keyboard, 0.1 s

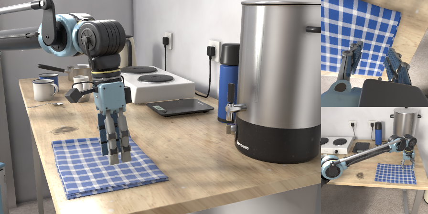R -103 324 809, 9 99 -6, 36 -9 -93, 64. Camera 1273, 0 26 96, 100 0 0

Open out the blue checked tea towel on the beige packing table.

> d3 r3 s6
